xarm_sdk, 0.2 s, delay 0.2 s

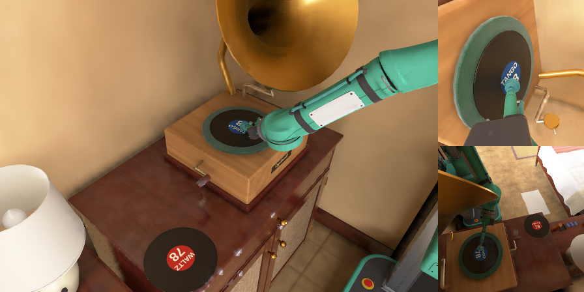R 118 -714 153, -44 -68 -58, -13 -59 80, 40. Camera 842 -208 839, -57 -49 -66, -65 76 0
arm.set_servo_cartesian([118.3, -714.2, 153.4, 126.0, 10.0, -25.6])
arm.set_gripper_position(850)

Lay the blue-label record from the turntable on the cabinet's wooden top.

arm.set_servo_cartesian([129.2, -668.7, 146.6, 133.4, 9.5, -24.4])
